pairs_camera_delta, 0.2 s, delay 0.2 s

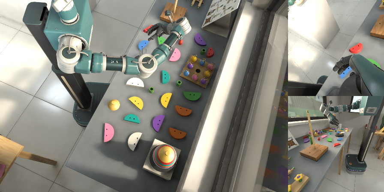R 33 -355 1295, -80 47 38, -6 -69 72, 58, tips 15 10 125, 24 83 126, 6 84 125, -10 40 66, -21 39 59. Base. Camera 2061, 4 -38 -93

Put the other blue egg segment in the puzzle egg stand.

position x=-6 y=-6 z=+19 rotation rx=+11.1 ry=+2.1 rz=-12.7 grip=-1 thumb thumb_x=+0 thumb_y=+0 thumb_z=+0 index index_x=+0 index_y=+1 index_z=+0 middle middle_x=+0 middle_y=+0 middle_z=+0 ring ring_x=+0 ring_y=+0 ring_z=+0 little little_x=+0 little_y=+0 little_z=+0 | base forward=+0 left=+0 turn_left=+0.0
